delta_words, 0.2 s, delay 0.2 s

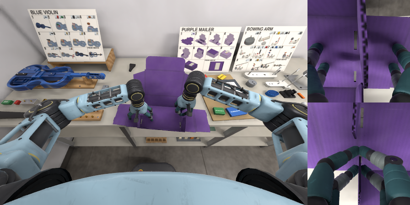R 157 498 289, 0 100 0, -100 0 6, 0, tips 19 -5 130, 19 6 131, -19 8 131, -19 -6 131. L -74 527 275, 0 100 0, -100 0 6, 108, tips 18 60 131, 19 -64 131, -19 -60 131, -19 62 131. Base. Head 0 55. Camera 541, 0 82 57, 100 0 0

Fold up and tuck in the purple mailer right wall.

R left 2 down 13 near 9 tipaway 0t500521486i500468477m500468477r500533476 L left 1 down 11 tipaway 0 close 16t500495502i500507502m500507502r500494502
